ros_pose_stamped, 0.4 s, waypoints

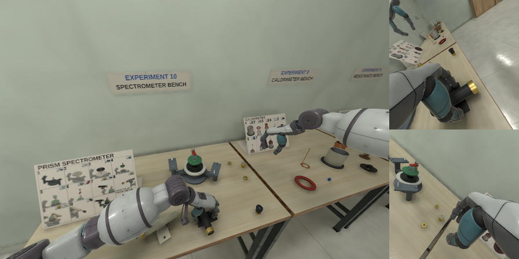R 659 -524 1112, -1 -1 -100, 94 34 -1, 41, tips 22 27 154, 34 88 155, 9 89 154. L 476 -113 897, 1 0 -100, -21 98 0, 62, tips 21 -17 153, 34 -99 155, 9 -99 154. Base. Head -9 29. Camera 142 -14 1557, 87 -13 -48, -15 -99 0
right_pose: {position: {x: 0.6589, y: -0.5236, z: 1.1122}, orientation: {x: -0.573, y: -0.819, z: 0.005, w: 0.002}}
right_gripper: {position: 0.0408}
right_thumb: {thumb_x: 0.0219, thumb_y: 0.0272, thumb_z: 0.1535}
right_index: {index_x: 0.0338, index_y: 0.0883, index_z: 0.1546}
right_middle: {middle_x: 0.0086, middle_y: 0.0886, middle_z: 0.1544}
left_pose: {position: {x: 0.4758, y: -0.1128, z: 0.8972}, orientation: {x: -0.106, y: 0.994, z: -0.001, w: 0.003}}
left_gripper: {position: 0.0621}
left_thumb: {thumb_x: 0.0214, thumb_y: -0.0166, thumb_z: 0.1533}
left_index: {index_x: 0.0337, index_y: -0.0990, index_z: 0.1547}
left_middle: {middle_x: 0.0089, middle_y: -0.0991, middle_z: 0.1545}
base: {forward: 0.0000, left: 0.0000, turn_left: 0.000}
head: {pan: -0.150, tilt: 0.503}

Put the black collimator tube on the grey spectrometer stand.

right_pose: {position: {x: 0.6589, y: -0.5235, z: 1.1114}, orientation: {x: -0.573, y: -0.819, z: 0.005, w: 0.002}}
right_gripper: {position: 0.0405}
right_thumb: {thumb_x: 0.0218, thumb_y: 0.0274, thumb_z: 0.1535}
right_index: {index_x: 0.0339, index_y: 0.0885, index_z: 0.1546}
right_middle: {middle_x: 0.0086, middle_y: 0.0890, middle_z: 0.1544}
left_pose: {position: {x: 0.4757, y: -0.1126, z: 0.8975}, orientation: {x: -0.107, y: 0.994, z: -0.001, w: 0.004}}
left_gripper: {position: 0.0516}
left_thumb: {thumb_x: 0.0214, thumb_y: -0.0215, thumb_z: 0.1533}
left_index: {index_x: 0.0337, index_y: -0.0940, index_z: 0.1547}
left_middle: {middle_x: 0.0089, middle_y: -0.0941, middle_z: 0.1545}
base: {forward: -0.0002, left: 0.0000, turn_left: -0.001}
head: {pan: -0.152, tilt: 0.503}
